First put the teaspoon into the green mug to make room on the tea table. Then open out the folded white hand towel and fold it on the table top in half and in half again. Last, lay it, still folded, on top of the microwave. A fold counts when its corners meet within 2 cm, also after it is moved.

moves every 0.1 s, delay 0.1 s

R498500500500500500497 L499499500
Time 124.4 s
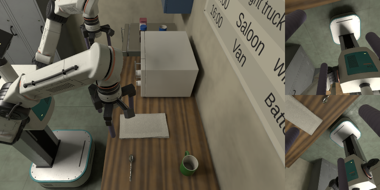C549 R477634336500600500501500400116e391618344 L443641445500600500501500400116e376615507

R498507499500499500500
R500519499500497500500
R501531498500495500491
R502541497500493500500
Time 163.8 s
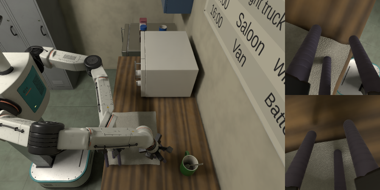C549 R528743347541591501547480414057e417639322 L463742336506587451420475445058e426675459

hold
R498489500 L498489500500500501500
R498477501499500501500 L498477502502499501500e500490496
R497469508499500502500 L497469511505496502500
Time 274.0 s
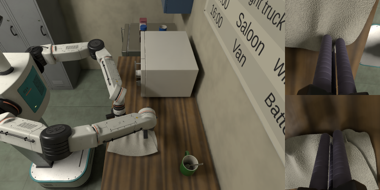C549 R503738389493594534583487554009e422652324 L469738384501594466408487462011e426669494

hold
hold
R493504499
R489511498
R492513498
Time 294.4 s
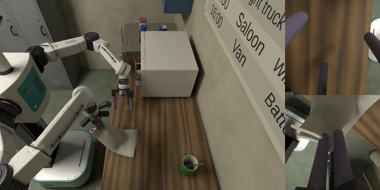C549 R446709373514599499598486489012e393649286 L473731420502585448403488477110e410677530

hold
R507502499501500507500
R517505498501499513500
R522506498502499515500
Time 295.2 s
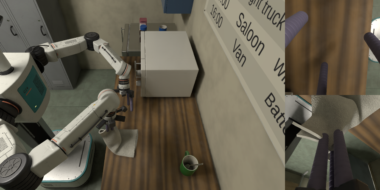C549 R459713371481598502598519490012e406649298 L473731420502585448403488477110e410676530

R523510497501500515500
R522513498501500514500
R520515498501500513500
R518517497501500511500
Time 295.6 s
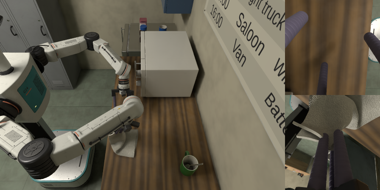C549 R470718370458591504590542490012e417651313 L473731420502585448403488477110e410676530

R516518498501500509500
R513517498501500506500
R511517498501500504500
R509517498500500503500
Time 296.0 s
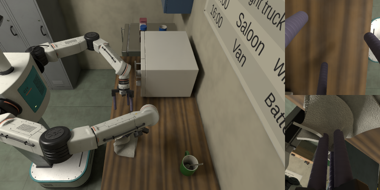C549 R477726369446584506584554491012e423656326 L473731420502585448403488477110e410676530

R507515499
R503508500500500501500
R500501500500500500500
hold
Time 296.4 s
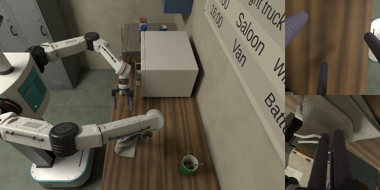C549 R480731369444582506582557491012e425659331 L473731420502585448403488477110e410676530

hold
hold
hold
R497500499
hold
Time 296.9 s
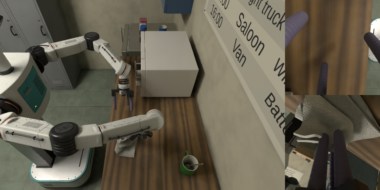C549 R480731369444583506582556491012e425659330 L473731420502585447403488477110e410676530

hold
hold
hold
hold
R488499501
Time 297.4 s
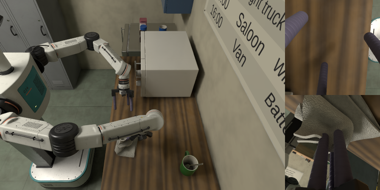C549 R480731369444583506582556491012e425659330 L473731420502585447403488477110e410676530

R478498502500500499500
R473497502
R471496503500500499500
R471497503500500499500
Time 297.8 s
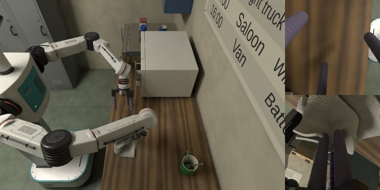C549 R469731370446584505584554491012e420657318 L473731420502585447403488477110e410676530

R472498503
R472498503501500500500
R473499503501500499500
R474500503500500499500
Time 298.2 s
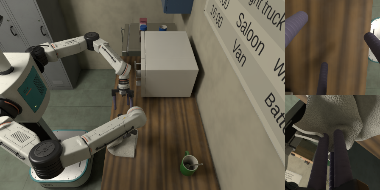C549 R457730371448585506585553491012e414658307 L473731420502585447403488477110e410676530

R475501503
R476502503500500499500
R475502503
R475502503
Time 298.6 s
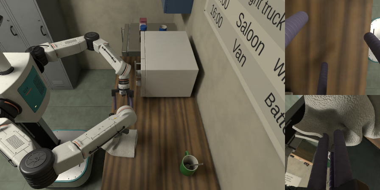C549 R447731372449586505585551491012e410659301 L473731420502585447403488477110e410676530

R476502503500500499500e493509489
R479502502e494508491
R482502502
R489501501
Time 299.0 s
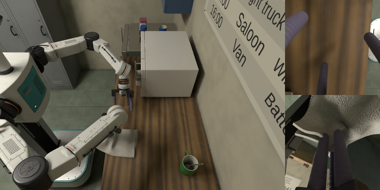C549 R438733373450586505586550491012e407662296 L473731420502585448403488477110e410676530

hold
hold
hold
hold
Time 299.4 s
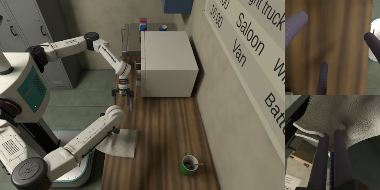C549 R437733373450586505586551491012e406662295 L473731420502585448403488477110e410676530

R499498501
hold
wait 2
R509499499500500501500
R518498498500500502500
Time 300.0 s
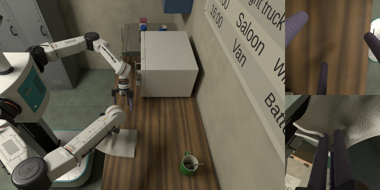C549 R437733373450586505586551491012e407661297 L473731420502585448403488477110e410676530

R521497498501500502500
R522497498501500502500
R522497498
R522498497500500501500
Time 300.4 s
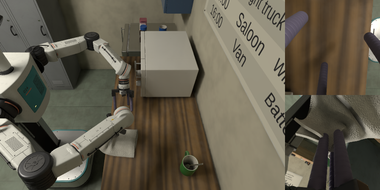C549 R448732372446584506584554491012e412660303 L473731420502585448403488477110e410676530

R522498497500500501500
R522498498500500501500
R522497498
R522497497500500500500
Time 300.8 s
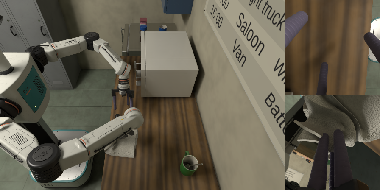C549 R458731371444583506582556491012e416659310 L473731420502585448403488477110e410676530

R520498497500500501500
R517499498
R510499499
hold
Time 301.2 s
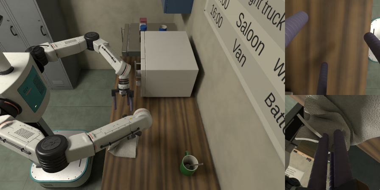C549 R467731370443582506582557492012e420658317 L473731420502585448403488477110e410676530

hold
hold
hold
hold
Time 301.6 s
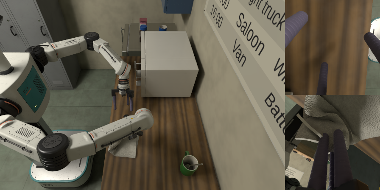C549 R467731370443582506582557492012e420658317 L473731420502585448403488477110e410676530

hold
hold
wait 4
R495488501499500495500
R491475501499499490500
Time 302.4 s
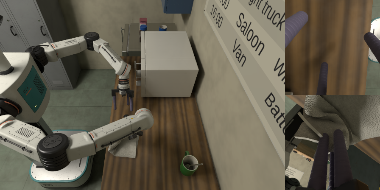C549 R467730370444583506582556491012e418657315 L473731420502585447403488477110e410676530

R488466500499498486500
R487464500499498485500
R487463501499499486500
R488462501499499487500
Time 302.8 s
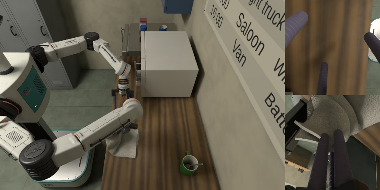C549 R462716371463593503593537493012e409648303 L473731420502585447403488477110e410676530

R489462501499498488500
R490463501499498489500
R490463501499498491500
R490463501499497492500
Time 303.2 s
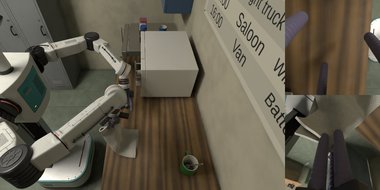C549 R458699371481598501598519495012e402640297 L473731420502585447403488477110e410676530

R491464501499497493500e491488497
R491464501500498494500
R492464501500498494500
R492464501500498494500
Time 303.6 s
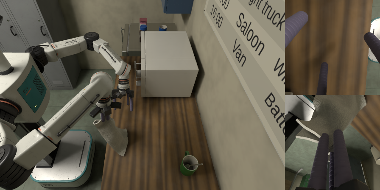C549 R454683371492600501600508498012e397634295 L473731420502585448403488477110e410676530

R492468501500498495500
R493475501499498496500
R496487501
R499496500500500499500
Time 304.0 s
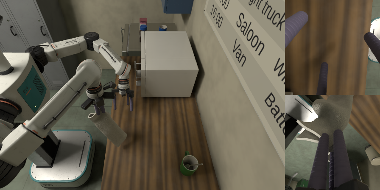C549 R451671371500600500600500501012e394629295 L473731420502585448403488477110e410676530

hold
R499499500
hold
hold
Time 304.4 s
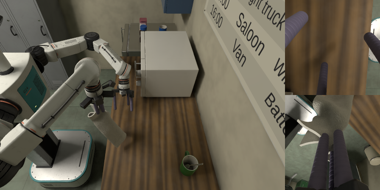C549 R451671371500600500600500500012e394629295 L473731420502585448403488477110e410676530

hold
hold
hold
hold
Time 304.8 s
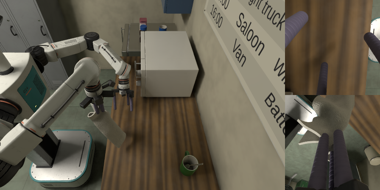C549 R451671371500600500600500500012e394629295 L473731420502585448403488477110e410676530

hold
hold
hold
hold
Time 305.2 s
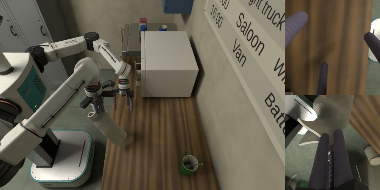C549 R451671371500600500600500500012e394629295 L473731420502585448403488477110e410676530

hold
hold
hold
hold
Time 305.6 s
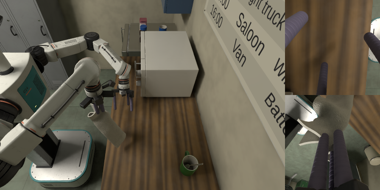C549 R451671371500600500600500500012e394629295 L473731420502585448403488477110e410676530

hold
hold
hold
hold
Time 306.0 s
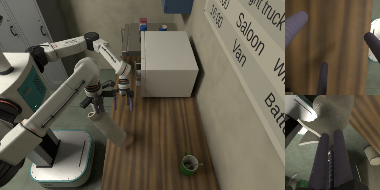C549 R451671371500600500600500500012e394629295 L473731420502585448403488477110e410676530

hold
hold
hold
hold
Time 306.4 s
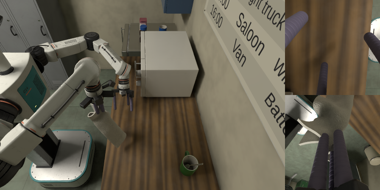C549 R451671371500600500600500500012e394629295 L473731420502585448403488477110e410676530

hold
hold
hold
hold
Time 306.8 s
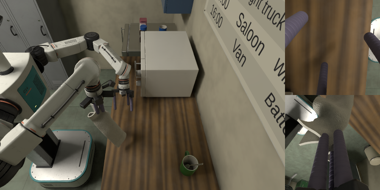C549 R451671371500600500600500500012e394629295 L473731420502585448403488477110e410676530

hold
hold
hold
hold
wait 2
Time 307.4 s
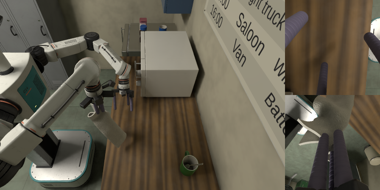C549 R451671371500600500600500500012e394629295 L473731420502585448403488477110e410676530

hold
hold
hold
R503500500500499506500
R508501500500499512500
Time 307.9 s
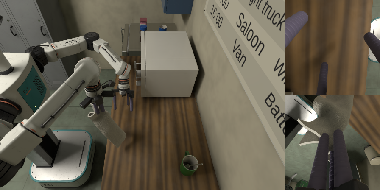C549 R452671371496600500600504501012e395629296 L473731420502585448403488477110e410676530

R510502501500500514500
R510502501500500514500
R509502500500500514500
R508501500499500514500
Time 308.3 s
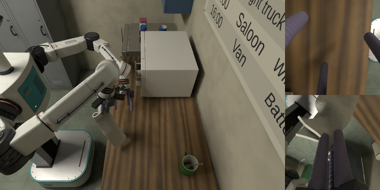C549 R457672371474597500596526501012e401626306 L473731420502585448403488477110e410676530

R509501500499500515500
R509500501500499515500
R509501501500499514500
R509500500500500513500
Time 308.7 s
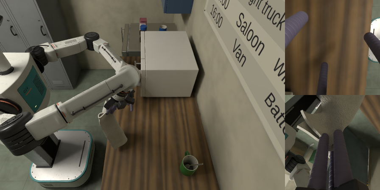C549 R462673372452588499588548501012e408622321 L473731420502585448403488477110e410676530

R506499500500500509500
R503499500500500505500
R500500499500500504500
R500502500500499505500
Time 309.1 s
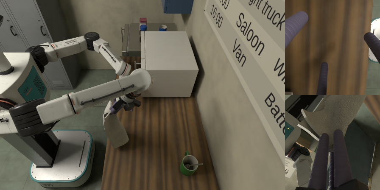C549 R464673372443582500582557501012e410620331 L473731420502585447403488477110e410676530

R500502501500499505500
R501499501499500503500
R501497499
R499498499500500500500
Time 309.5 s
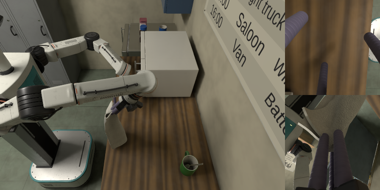C549 R466673372439579499579562501012e410616343 L473731421502585447403488477110e410676530

hold
hold
hold
hold
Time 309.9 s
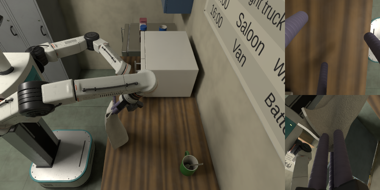C549 R466673372438579499579562501012e410615345 L473731420502585447403488477110e410676530

R496501500
R495501500
hold
R497500499
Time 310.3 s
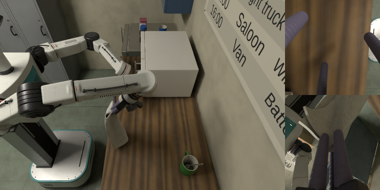C549 R465673372438579499579562501012e410615344 L473731420502585447403488477110e410676530

hold
hold
hold
hold
